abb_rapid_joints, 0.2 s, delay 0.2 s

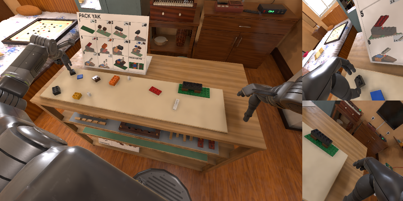R joints 99 47 -100 115 -123 63 -116, 501 -138 111, 0 0 -100, 97 24 0, 96, tips 15 -12 123, 21 106 124, 4 106 125, -13 107 122, -28 104 102. L joints 10 73 7 66 47 -64 37, 397 761 60, 0 0 -100, -54 -84 0, 44, tips 15 -17 125, 24 -76 125, 6 -76 125, -10 -40 66, -21 -39 59. Torso joints 253. Base. Head 28 50. Camera 96 38 533, 51 30 -81, 47 -88 -3
T_ROB_R: MoveAbsJ [98.9,46.8,-100.2,114.8,-123.3,62.7,-115.9], vmax, fine, tool0;
T_ROB_R: g_MoveTo 96.0;
T_ROB_R: Set_thumb [15.0,-12.0,123.1];
T_ROB_R: Set_index [21.1,105.7,124.2];
T_ROB_R: Set_middle [4.0,106.2,125.3];
T_ROB_R: Set_ring [-12.5,106.7,121.6];
T_ROB_R: Set_little [-28.1,104.4,102.2];
T_ROB_L: MoveAbsJ [10.4,72.6,7.3,66.5,47.2,-64.3,37.0], vmax, fine, tool0;
T_ROB_L: g_MoveTo 43.8;
T_ROB_L: Set_thumb [15.1,-17.2,124.5];
T_ROB_L: Set_index [23.9,-75.7,125.5];
T_ROB_L: Set_middle [6.5,-76.2,125.0];
T_ROB_L: Set_ring [-10.0,-40.0,65.9];
T_ROB_L: Set_little [-21.4,-39.1,59.4];
Set_torso [253.2];
Set_base [0.0,0.0,0.0];
Set_head [27.9,49.9];

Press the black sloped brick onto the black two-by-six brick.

T_ROB_R: Set_thumb [14.9,-11.9,123.1];
T_ROB_L: MoveAbsJ [10.9,70.1,5.6,64.3,45.5,-61.3,36.7], vmax, fine, tool0;
T_ROB_L: g_MoveTo 26.2;
T_ROB_L: Set_thumb [15.1,-27.9,124.5];
T_ROB_L: Set_index [23.9,-64.9,125.5];
T_ROB_L: Set_middle [6.5,-66.1,125.0];
T_ROB_L: Set_ring [-10.0,-39.9,65.9];
T_ROB_L: Set_little [-21.2,-39.1,59.5];
Set_base [0.1,0.0,0.0];
